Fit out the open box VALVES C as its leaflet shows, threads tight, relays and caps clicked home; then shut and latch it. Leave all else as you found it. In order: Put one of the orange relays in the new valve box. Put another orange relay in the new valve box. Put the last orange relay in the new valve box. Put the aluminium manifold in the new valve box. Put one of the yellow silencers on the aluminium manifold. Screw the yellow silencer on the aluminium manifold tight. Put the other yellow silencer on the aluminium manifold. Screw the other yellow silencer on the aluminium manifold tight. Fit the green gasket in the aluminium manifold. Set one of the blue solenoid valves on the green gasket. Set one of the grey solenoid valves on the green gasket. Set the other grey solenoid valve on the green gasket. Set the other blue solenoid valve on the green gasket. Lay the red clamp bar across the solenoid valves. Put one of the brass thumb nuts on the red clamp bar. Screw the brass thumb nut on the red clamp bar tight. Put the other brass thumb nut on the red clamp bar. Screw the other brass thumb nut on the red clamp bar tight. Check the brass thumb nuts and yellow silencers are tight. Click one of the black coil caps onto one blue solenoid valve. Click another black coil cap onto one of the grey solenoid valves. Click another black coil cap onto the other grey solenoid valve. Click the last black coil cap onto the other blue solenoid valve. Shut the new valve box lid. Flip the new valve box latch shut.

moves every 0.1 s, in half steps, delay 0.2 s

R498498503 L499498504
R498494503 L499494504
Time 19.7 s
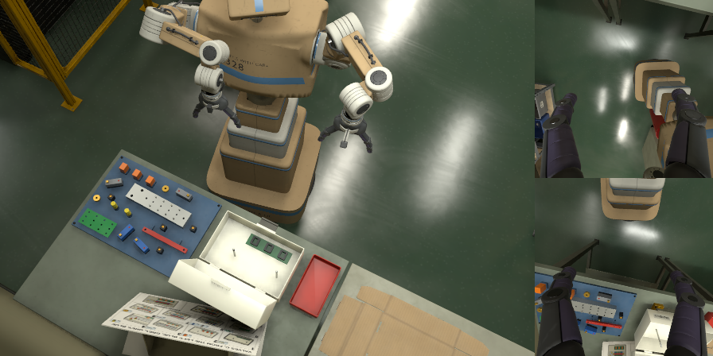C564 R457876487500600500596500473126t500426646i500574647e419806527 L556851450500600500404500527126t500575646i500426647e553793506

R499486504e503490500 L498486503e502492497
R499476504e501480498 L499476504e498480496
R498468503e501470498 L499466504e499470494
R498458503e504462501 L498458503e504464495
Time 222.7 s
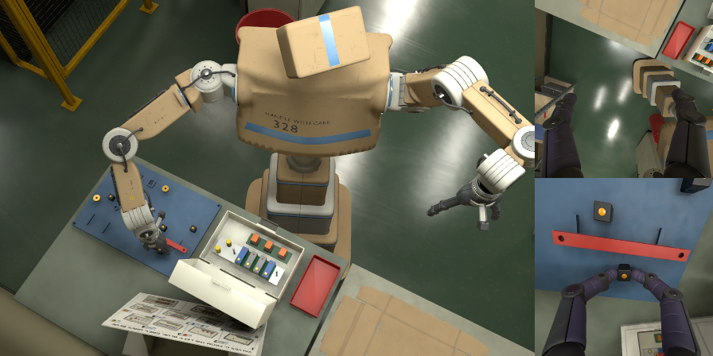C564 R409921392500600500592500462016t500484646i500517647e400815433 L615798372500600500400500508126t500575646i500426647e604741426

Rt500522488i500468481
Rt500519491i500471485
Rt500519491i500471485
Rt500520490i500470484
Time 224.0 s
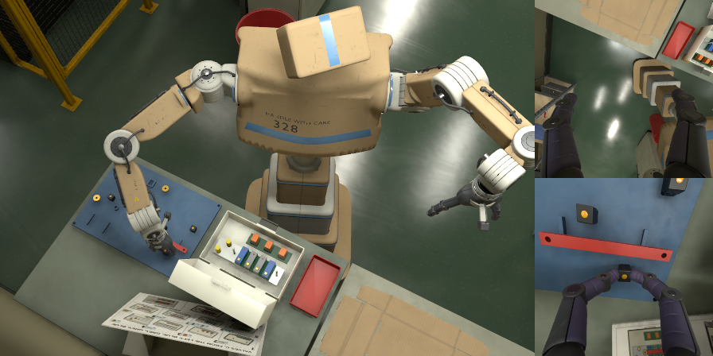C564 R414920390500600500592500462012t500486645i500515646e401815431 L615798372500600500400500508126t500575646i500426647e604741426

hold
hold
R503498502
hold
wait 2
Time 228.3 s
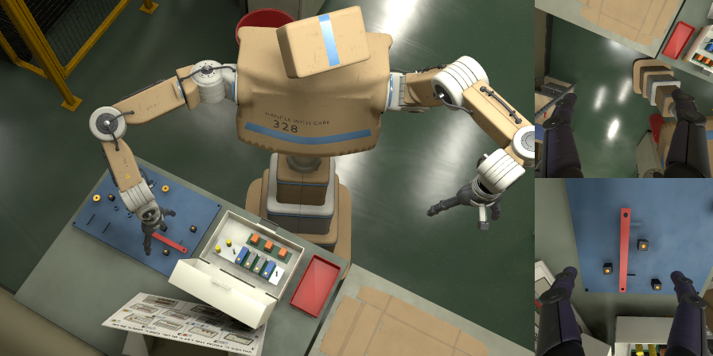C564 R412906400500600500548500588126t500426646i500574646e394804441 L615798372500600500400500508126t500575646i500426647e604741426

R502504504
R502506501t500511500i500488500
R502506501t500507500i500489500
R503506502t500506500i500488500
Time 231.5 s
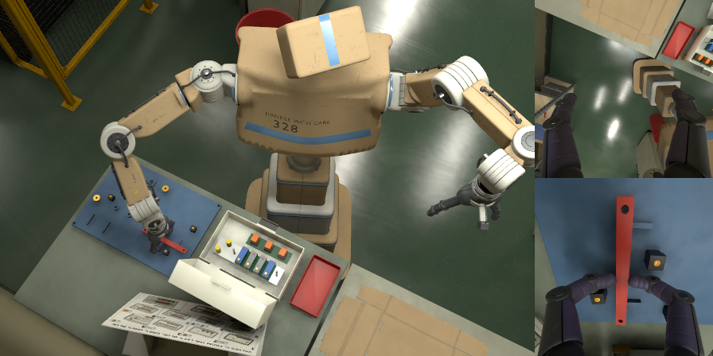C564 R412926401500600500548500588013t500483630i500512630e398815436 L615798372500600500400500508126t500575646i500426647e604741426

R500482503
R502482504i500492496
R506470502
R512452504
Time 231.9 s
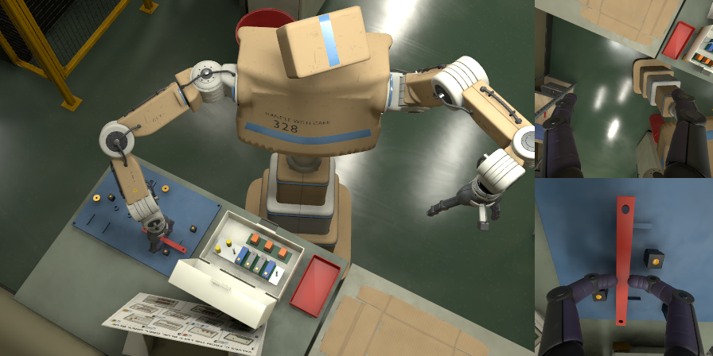C564 R412924401500600500548500588011t500484630i500512630e398814436 L615798372500600500400500508126t500575646i500426647e604741426

R528434509
R552418514
R570412513
R581418509
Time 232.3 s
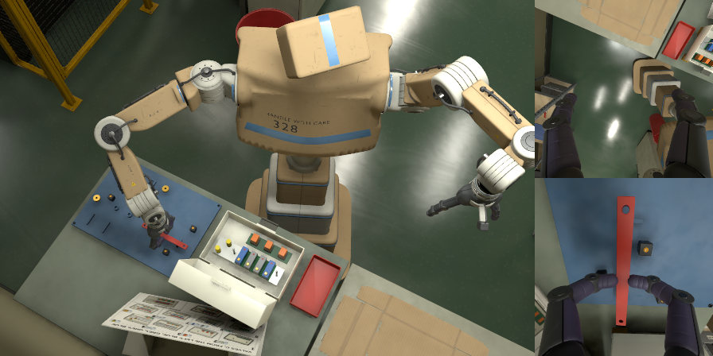C564 R415915401500600499548501588011t500485630i500512630e395809439 L615798372500600500400500508126t500575646i500426647e604741426

R592436494
R601460476
R606478462
R604492455
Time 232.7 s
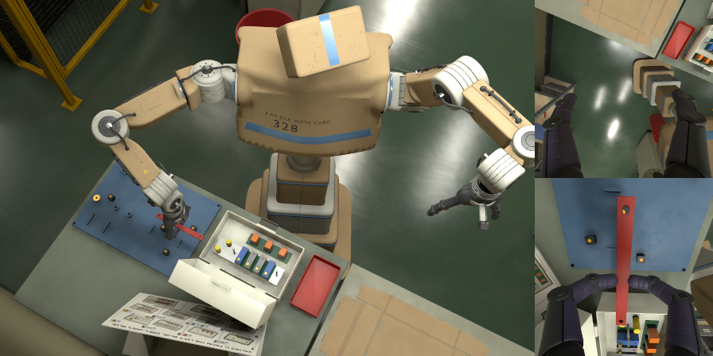C564 R431898402500600499548501588011t500485630i500512630e398803435 L615798372500600500400500508126t500575646i500426647e604741426

R606496452e589498419
R605496454
R606496452
R605498451
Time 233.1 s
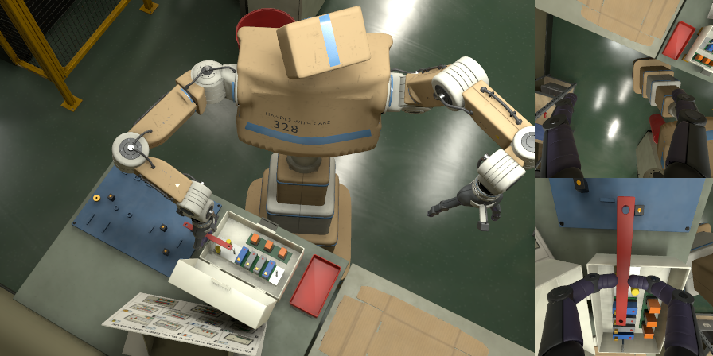C564 R454896392500600500548500588011t500485630i500512630e414802417 L615798371500600500400500508126t500575646i500426647e604741426

R597498455
R593500457
R570504467
R540512483
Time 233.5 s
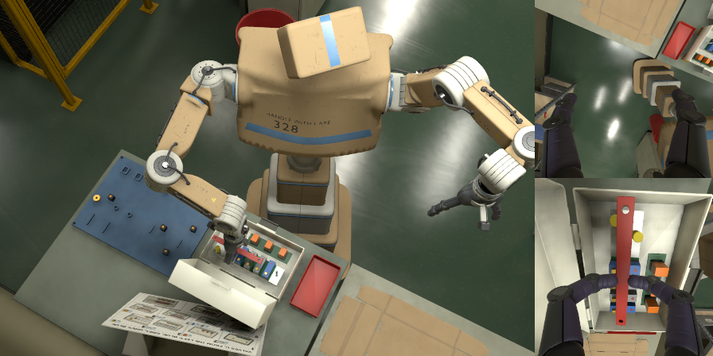C564 R477896381499600501548500588011t500485630i500512630e436803405 L615798372500600500400500508126t500575646i500426647e604741426

R518514493
hold
hold
hold
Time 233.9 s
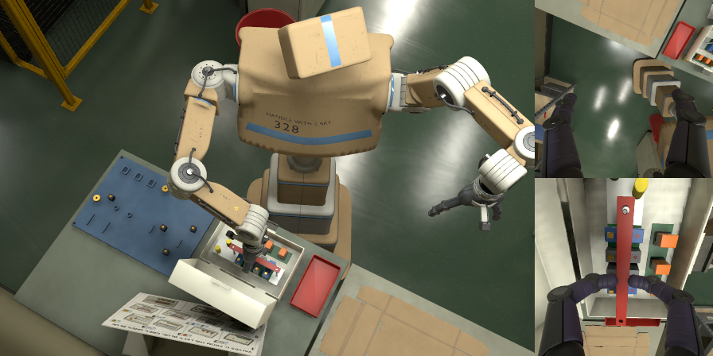C564 R488898376500600500548500588011t500485630i500512630e448806402 L616798372500600500400500508126t500575646i500426647e604741426

hold
hold
hold
R495498504
hold
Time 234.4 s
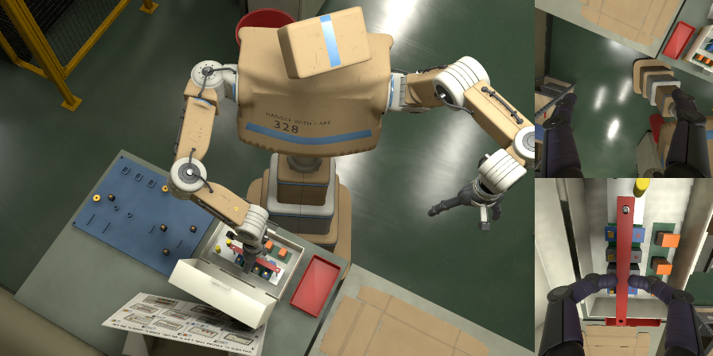C564 R488899376500600500548500588011t500485630i500512630e447806402 L616798372500600500400500508126t500575646i500426647e604741426

hold
hold
R499498504499500502500
R499502504496500509500
R499504504493500512500
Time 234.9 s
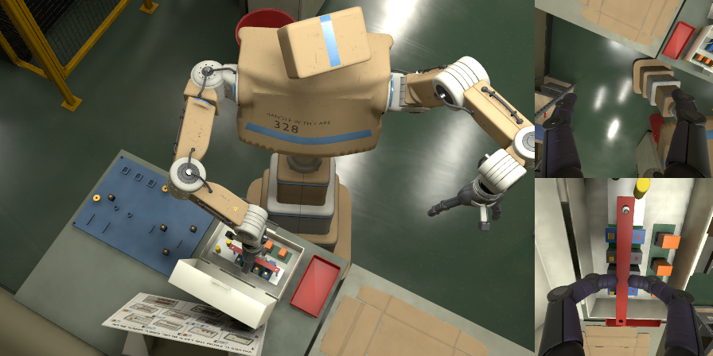C564 R488899376500600500548500588011t500485630i500512630e447806402 L615798372500600500400500508126t500575646i500426647e604741426

R499506504
R499508504
R498508503
R499506502
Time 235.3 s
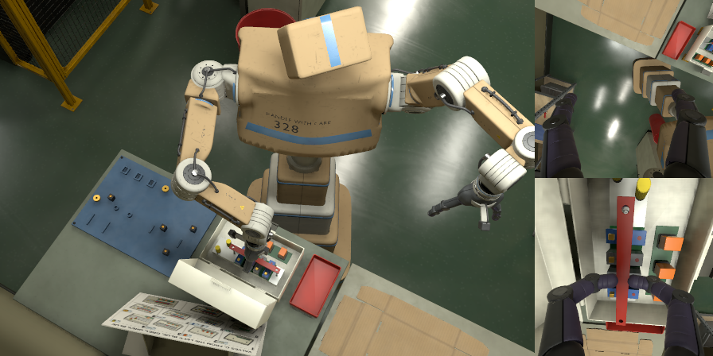C564 R488900376494600497547506588011t500485630i500512630e450806402 L616798372500600500400500508126t500575646i500426647e604741426

R499506502
R498506503
R498508503
R498508503
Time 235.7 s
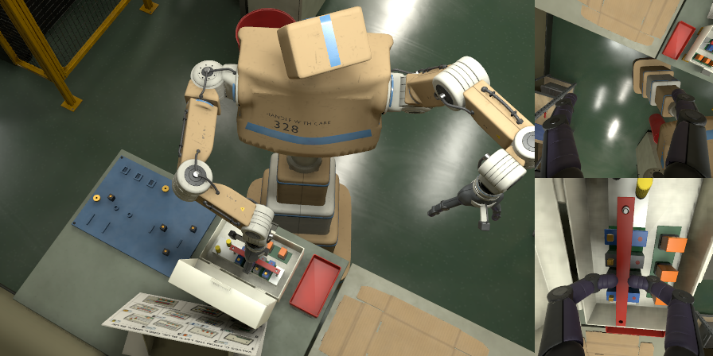C564 R488902376494600497547506588011t500485630i500512630e451808402 L615798372500600500400500508126t500575646i500426647e604741426

R499506504
R499506504
R499506502
R499506502
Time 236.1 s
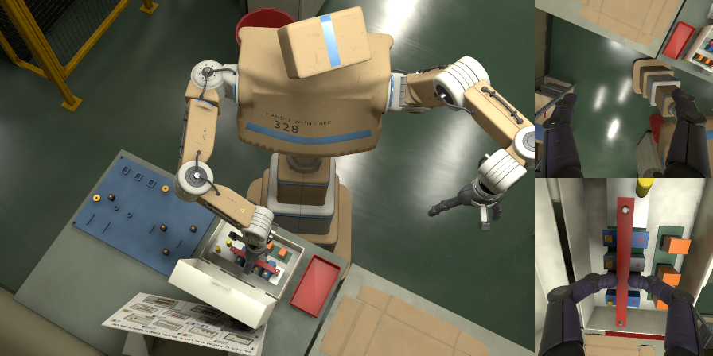C564 R488905376494600497547506588011t500485630i500512630e451809402 L616798372500600500400500508126t500575646i500426647e604741426

hold
hold
hold
Rt500502499i500494497
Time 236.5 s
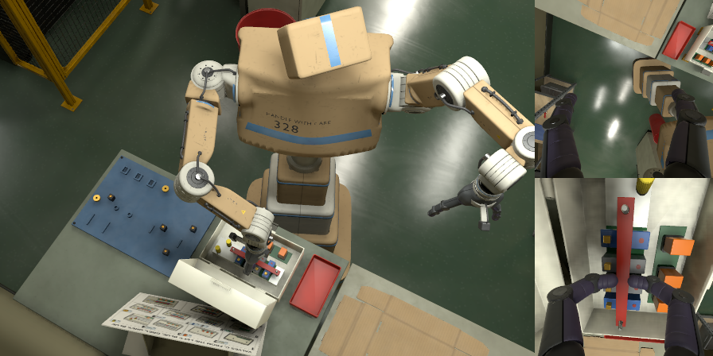C564 R488906376494600497547506588011t500485630i500512630e451811402 L616798372500600500400500508126t500575646i500426647e604741426

Rt500501500i500499500
Rt500498500i500502500
Rt500496500i500504500
Rt500493501i500508500
R498498503t500495500i500508500
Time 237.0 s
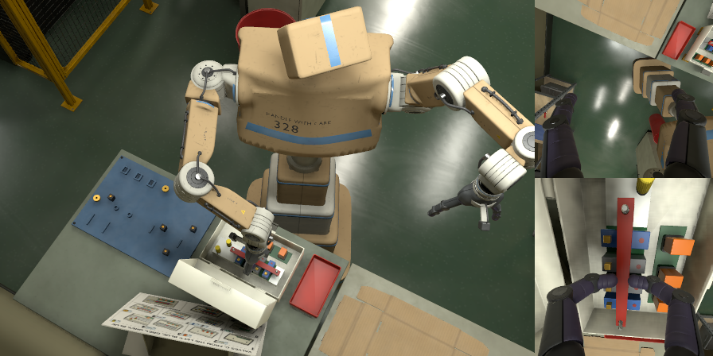C564 R488906376494600497547506588013t500484630i500513631e451810402 L616798372500600500400500508126t500575646i500426647e604741426

Rt500498500i500505500
hold
hold
hold
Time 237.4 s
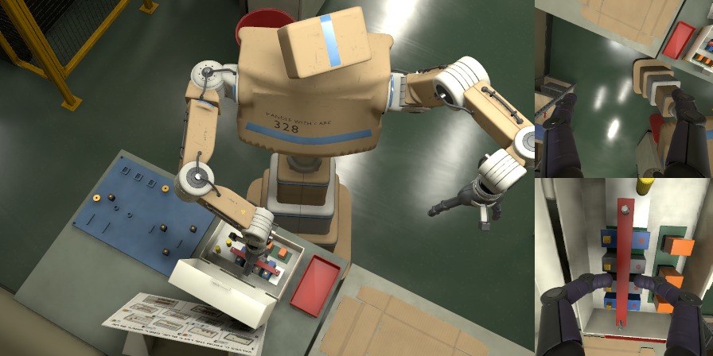C564 R488906376494600497547506588026t500478630i500521631e451811402 L616798372500600500400500508126t500575646i500426647e604741426

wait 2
R498486503
R492462507
R472448517500498500500t500491501i500508500e468458503
R435458536501496498500t500487505i500520512
R405476553502494497500t500478514i500530516
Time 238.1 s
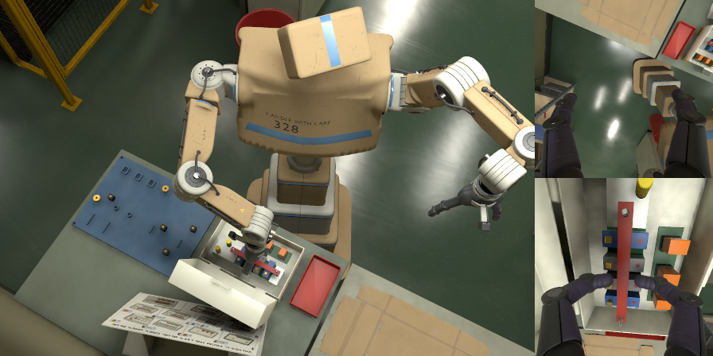C564 R487903377494600496547506588026t500479630i500521631e450808402 L616798372500600500400500508126t500575646i500426647e604741426

R393490559502494497500t500471514i500530513
R389496561501494498500t500476510i500520506
R390498560503494500500t500486503
R395500563503494500500
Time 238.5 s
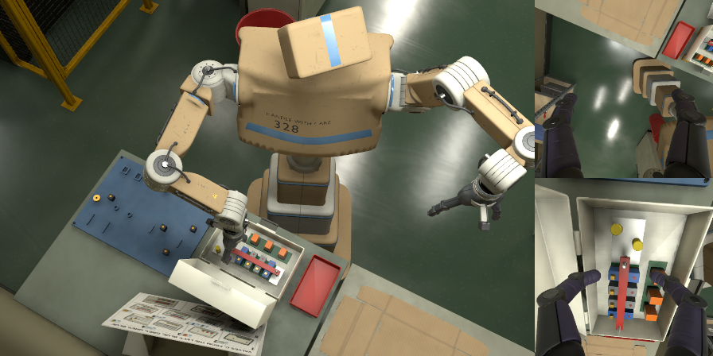C564 R469897386496600496544505590076t500456643i500549645e429803408 L615798372500600500400500508126t500575646i500426647e604741426

R401502571504496498500i500501500
R407504580504496498500t500499500
R417506587503494500500e427502593
R425508593503494500500e437504597
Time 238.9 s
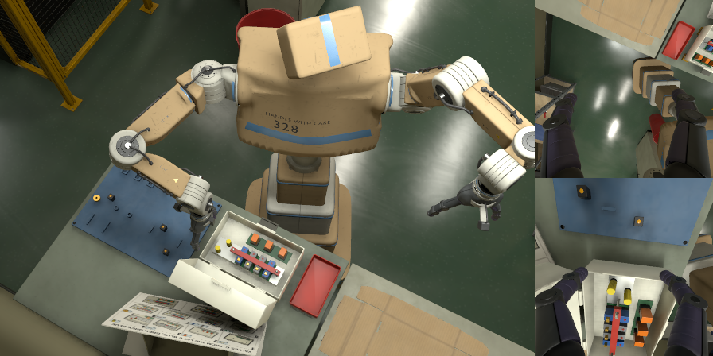C564 R446897400497600497540504591100t500442646i500558647e407803424 L615798372500600500400500508126t500575646i500426647e604741426

R428508599501494498500e444510618
R431510601
R431510601503496500500
R431510598503494500500
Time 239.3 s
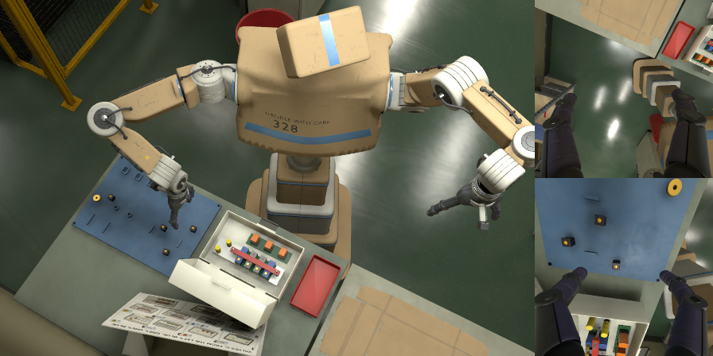C564 R428899420499600498536502593101t500441646i500558647e391804448 L615798372500600500400500508126t500575646i500426647e604741426

R437512593503494500500
R448514579
R464518551502498501500
R482516527
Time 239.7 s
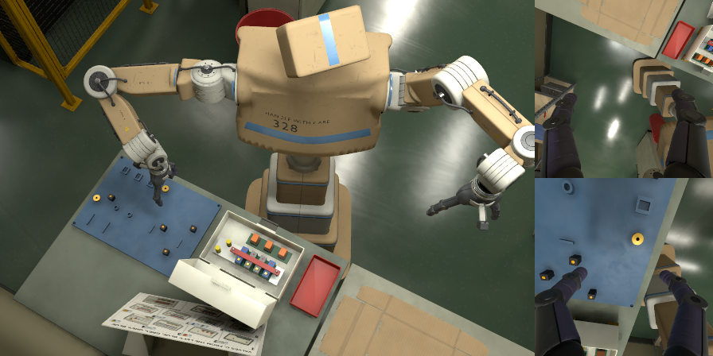C564 R414902441500600500532500595101t500441646i500558647e387808479 L615798372500600500400500508126t500575646i500426647e604741426

R494508511
hold
hold
hold
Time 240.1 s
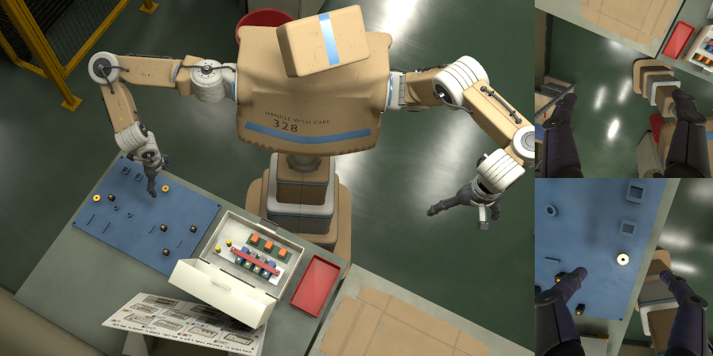C564 R408906448500600500532500595101t500441646i500558647e388808488 L615798372500600500400500508126t500575646i500426647e604741426

hold
hold
R506496499
hold
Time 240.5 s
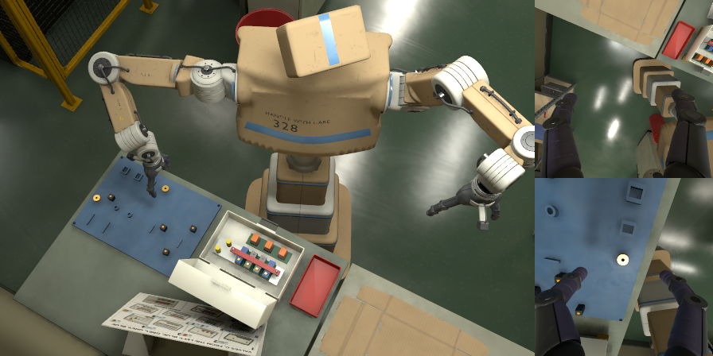C564 R408906448500600500532500595101t500441646i500558647e388808489 L615798372500600500400500508126t500575646i500426647e604741426

R504498501
hold
hold
hold
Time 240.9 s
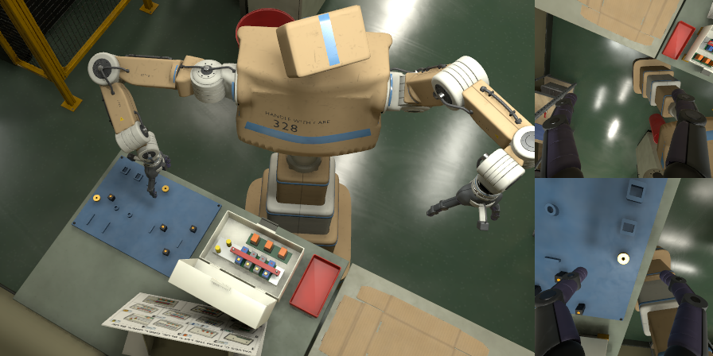C564 R409906448500600500532500595101t500441646i500558647e388808488 L615798372500600500400500508126t500575646i500426647e604741426

Rt500499500i500501500
Rt500495501i500505501
Rt500490501i500510501
Rt500490501i500513500
Rt500490499i500511499
Ri500506499
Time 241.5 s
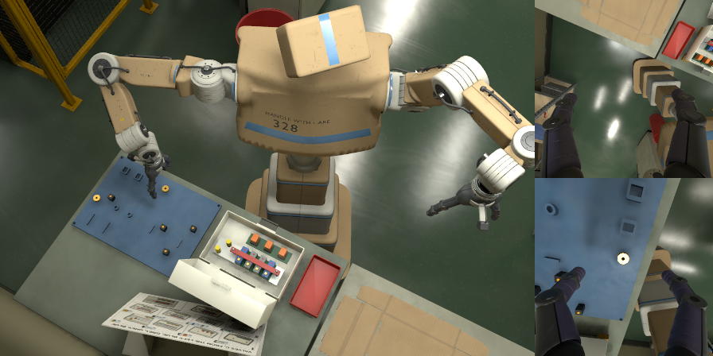C564 R409906448500600500532500595111t500436647i500563648e388808488 L615798372500600500400500508126t500575646i500426647e604741426

Rt500496499
hold
hold
R502500501t500512500i500488500
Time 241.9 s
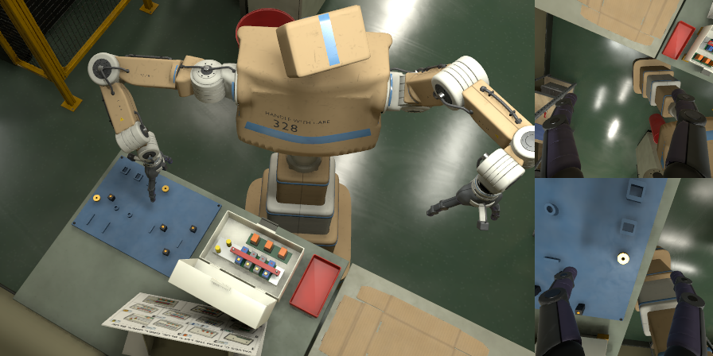C564 R409906448500600500532500595126t500426646i500574647e388808488 L615798372500600500400500508126t500575646i500426647e604741426

R502504501t500513500
R503508502t500511500i500489500
R503508502t500508499i500490499
R502508501t500506500i500489500
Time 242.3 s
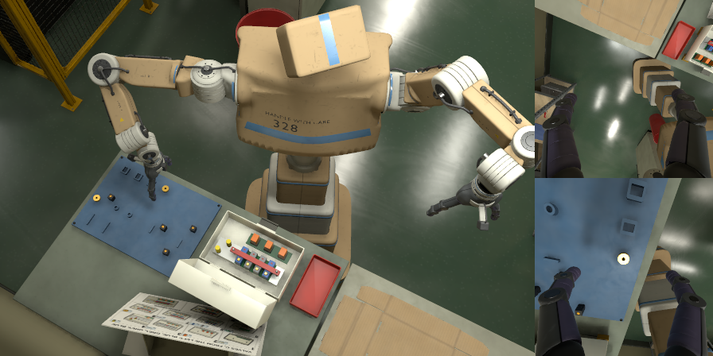C564 R409907448500600500532500595113t500435646i500564647e388808487 L615798372500600500400500508126t500575646i500426647e604741426

R502506501t500506500i500489500
R502506501498500499500t500506500i500488500e499496492
R503508502t500507500i500489500e498494489
R502508501t500507500i500489500
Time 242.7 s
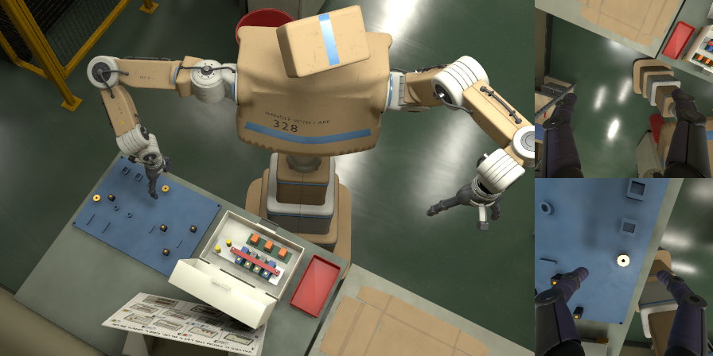C564 R409909448500600501532500595093t500443646i500553647e387808486 L615798372500600500400500508126t500575646i500426647e604741426

R502506501t500508500i500488500
R502506501t500508500i500488500
R502506501t500508500i500488500
R503508502t500508500i500489500
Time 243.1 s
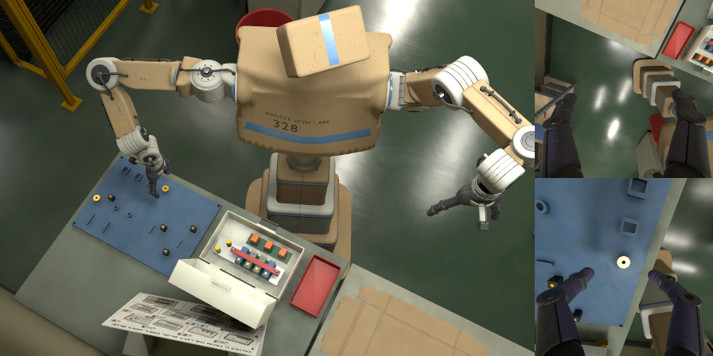C564 R409912448500600500532500595072t500452646i500540647e387807484 L615798372500600500400500508126t500575646i500426647e604741426

R503508502t500511500i500495500
R502506501t500512500i500495500
R502508501t500512500
R503520502t500503499i500492498
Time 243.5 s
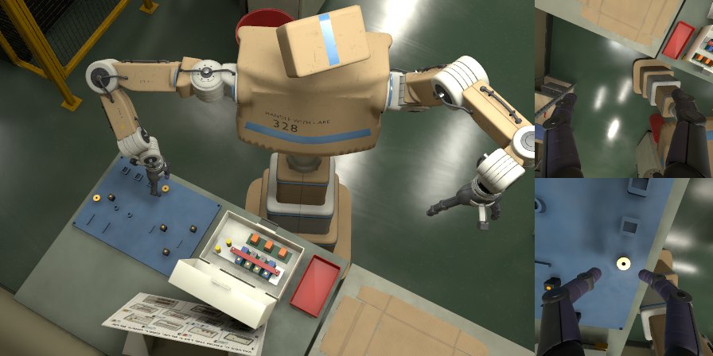C564 R409914448500600500532500595049t500462646i500527647e387808482 L615798372500600500400500508126t500575646i500426647e604741426

R502532501t500510497i500479493
R502534501t500510500i500495500
R502530501t500510501i500498502
R500516503t500501501i500502502
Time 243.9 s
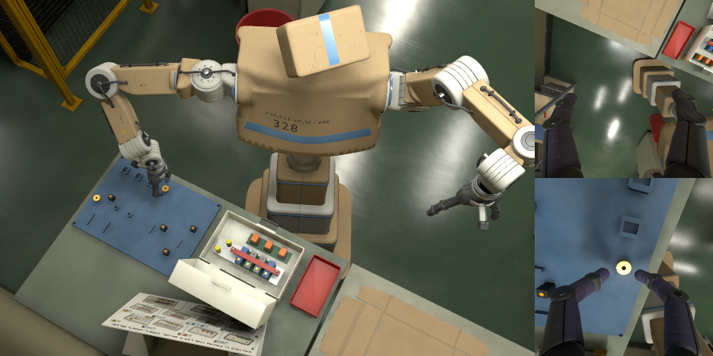C564 R409919447500600500532500595030t500473645i500519645e387809478 L615798372500600500400500508126t500575646i500426647e604741426

Rt500502499i500492498
R503496502t500503498i500489497
Rt500505498i500490497
Rt500505499i500492498
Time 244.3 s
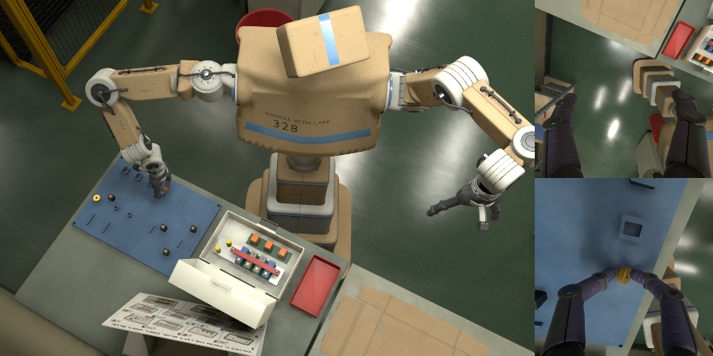C564 R409924447500600500532500595018t500480646i500515646e387810475 L615798372500600500400500508126t500575646i500426647e604741426

Rt500506499i500492498
Rt500506498i500491497
Rt500508498i500489496
Rt500506498i500491496
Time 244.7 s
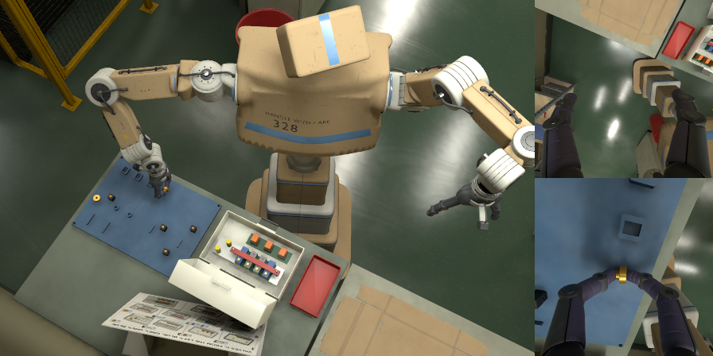C564 R409923447500600500532500595010t500483645i500509645e387810475 L615798372500600500400500508126t500575646i500426647e604741426

Rt500502499i500497499
Rt500499500i500502500
Rt500497500i500504500
Rt500495500i500505500
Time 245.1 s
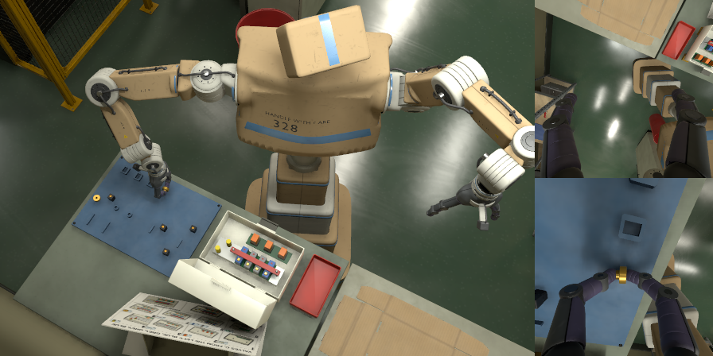C564 R409923447500600500532500595009t500483645i500509645e387810475 L615798372500600500400500508126t500575646i500426647e604741426

Rt500489500i500514501
Rt500494500
Ri500510501
Rt500501501
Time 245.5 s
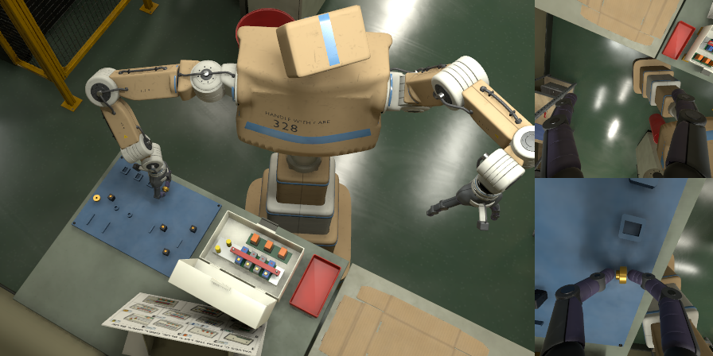C564 R409923447500600500532500595021t500477645i500514645e387810475 L615798372500600500400500508126t500575646i500426647e604741426

hold
R502494501
R502480501
R502462501
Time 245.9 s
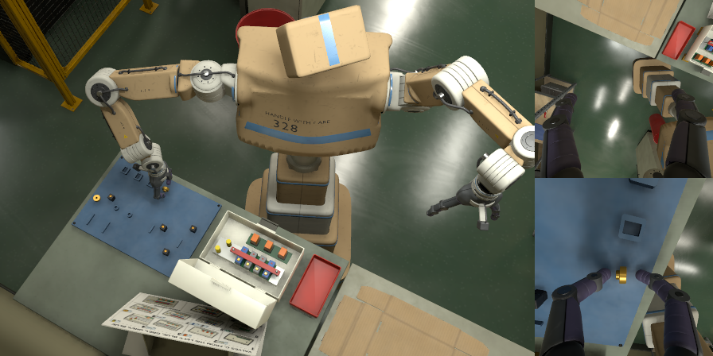C564 R409923447500600500532500595033t500474646i500524646e387810475 L615798372500600500400500508126t500575646i500426647e604741426

R500448503
R502444501
R503454502
R503470502
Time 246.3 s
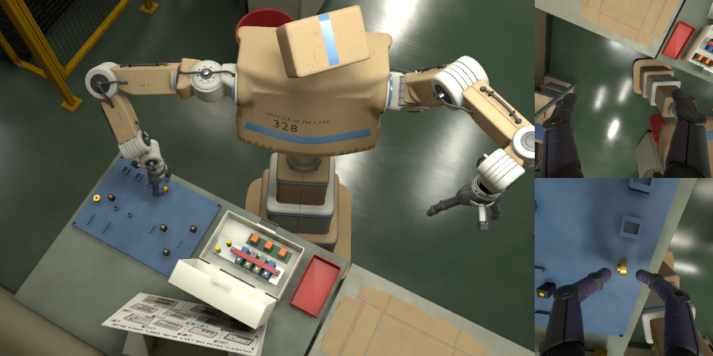C564 R409916447500600500532500595033t500475646i500524646e387808481 L615798372500600500400500508126t500575646i500426647e604741426

R502484501
hold
hold
hold
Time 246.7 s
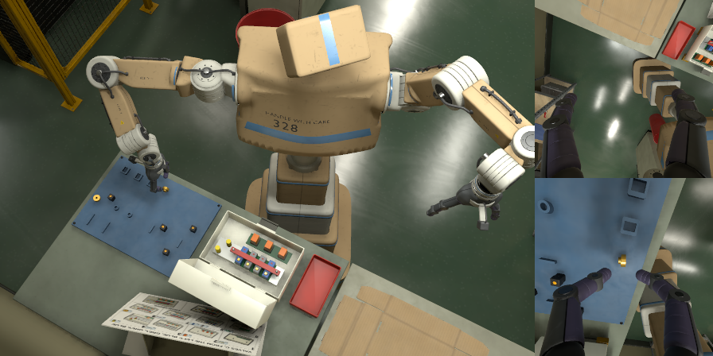C564 R409910447500600500532500595033t500475646i500524646e387807485 L615798372500600500400500508126t500575646i500426647e604741426

R477496498
R446496495
R419498491
R398498489
